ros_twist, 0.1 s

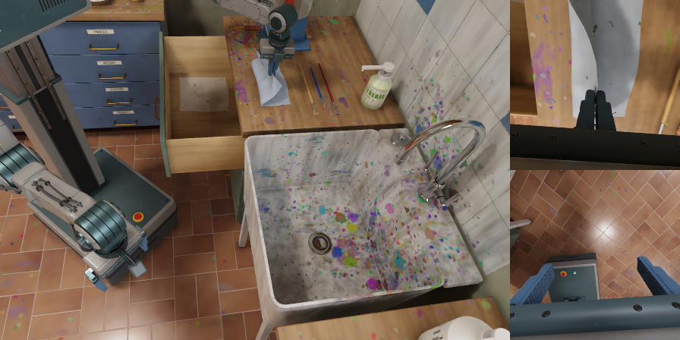R 600 -239 963, 0 0 -100, 0 -100 0, 110. L 466 555 946, -4 0 -100, 72 69 -3, 2. Camera 949 -345 1795, -27 51 -82, 80 59 10

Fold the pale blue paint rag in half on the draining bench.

right_twist: {linear: {x: 0.000, y: -0.001, z: 0.000}, angular: {x: 0.00, y: 0.00, z: 0.00}}
right_gripper: {position: 0.110}
left_twist: {linear: {x: 0.055, y: 0.046, z: -0.078}, angular: {x: -0.36, y: 0.35, z: 0.01}}
left_gripper: {position: 0.000}
